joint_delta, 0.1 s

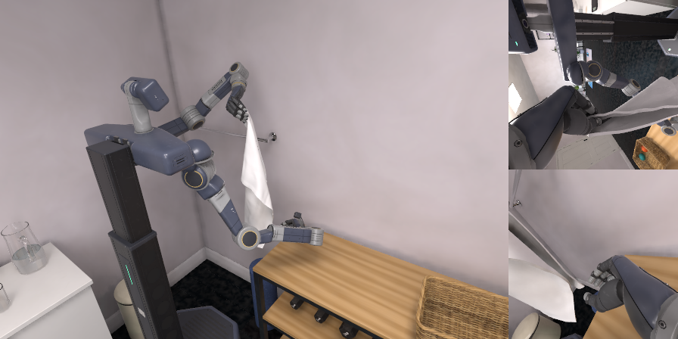R joints 61 33 -38 41 86 -93 -41, 434 -295 107, -26 85 -46, 96 29 0, 20, tips 15 30 125, 21 64 125, 4 65 125, -12 65 122, -28 67 109. L joints -22 110 -48 29 123 -115 -131, 371 -197 654, -10 -76 -65, 97 -23 12, 0, tips 17 -41 125, 22 -53 126, 3 -49 125, -12 -47 122, -28 -49 110. Torso joints 640. Camera -544 -1021 999, 68 60 -42, 63 -78 -8

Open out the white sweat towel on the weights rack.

R500500500500500500500501t500499499i500500500m500500500r500500500l500500500 Lt503467483i497522491m501508496l500499500
